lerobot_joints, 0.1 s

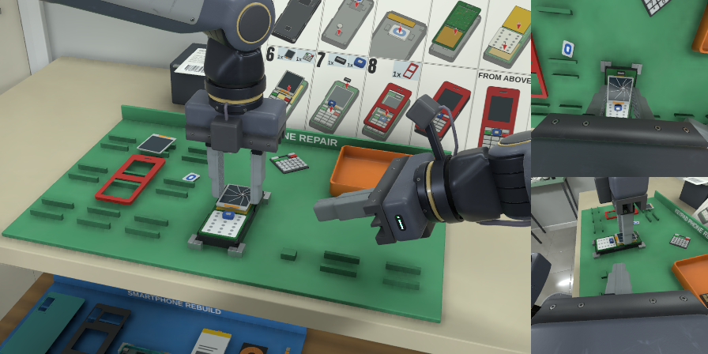R joints 3 53 30 80 25 55 80, 494 107 60, -21 86 -45, 97 24 0, 0. L joints 3 24 9 92 -25 67 40, 480 233 41, 1 0 -100, 40 -91 1, 39. Torso joints 405. Camera -16 -212 468, 66 53 -52, 64 -77 2
{"right_j1.pos": 2.6, "right_j2.pos": 52.8, "right_j3.pos": 29.8, "right_j4.pos": 80.3, "right_j5.pos": 25.1, "right_j6.pos": 54.6, "right_j7.pos": 80.2, "right_grip.pos": 0, "left_j1.pos": 2.5, "left_j2.pos": 24.1, "left_j3.pos": 8.6, "left_j4.pos": 92.5, "left_j5.pos": -25.4, "left_j6.pos": 67.2, "left_j7.pos": 39.8, "left_grip.pos": 36, "t1.pos": 404.9}

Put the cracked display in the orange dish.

{"right_j1.pos": 2.6, "right_j2.pos": 52.8, "right_j3.pos": 29.9, "right_j4.pos": 80.3, "right_j5.pos": 25.1, "right_j6.pos": 54.6, "right_j7.pos": 80.2, "right_grip.pos": 1, "left_j1.pos": 2.4, "left_j2.pos": 24.0, "left_j3.pos": 8.6, "left_j4.pos": 92.0, "left_j5.pos": -25.3, "left_j6.pos": 67.7, "left_j7.pos": 39.6, "left_grip.pos": 32, "t1.pos": 404.9}
